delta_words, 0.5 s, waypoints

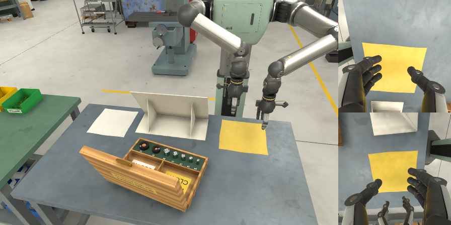R 291 729 974, 0 100 0, 24 0 97, 57, tips 0 -38 145, 23 38 147, 0 36 147, -23 36 147. L 444 804 929, 0 100 0, -24 0 -97, 59, tips 0 39 145, 23 -37 146, 0 -38 147, -23 -36 146. Base. Camera 919, -4 61 79, 100 7 0

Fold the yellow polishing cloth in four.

R left 5 down 105 near 5 tipaway 0 close 12t500505500i500496500m500495500r500495500 L left 8 down 33 away 1 tipaway 0 close 13t500495500i500506500m500506500r500505500 B500500500
